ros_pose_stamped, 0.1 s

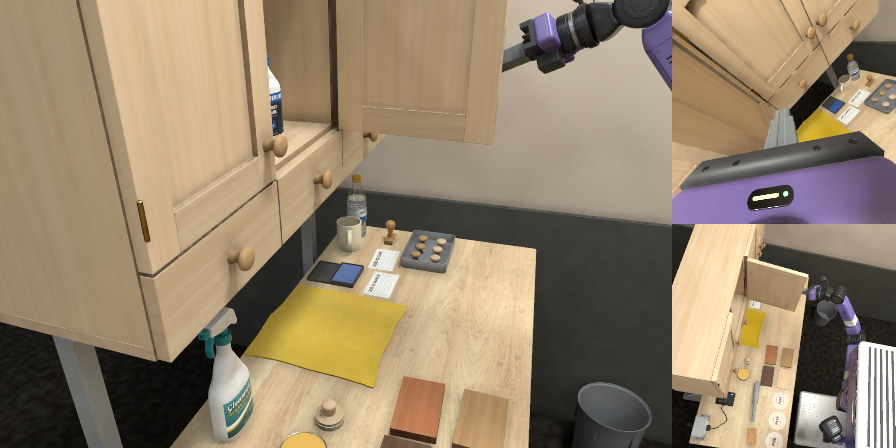R 721 -548 1554, 88 -19 -44, -39 -82 -42, 0. Camera 634 450 1722, 32 -84 -44, -94 -34 -2
pose: {position: {x: 0.7213, y: -0.5476, z: 1.5537}, orientation: {x: -0.796, y: 0.294, z: -0.524, w: 0.072}}
gripper: {position: 0.0000}

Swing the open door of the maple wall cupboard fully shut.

pose: {position: {x: 0.7304, y: -0.5292, z: 1.5559}, orientation: {x: -0.798, y: 0.265, z: -0.532, w: 0.103}}
gripper: {position: 0.0004}
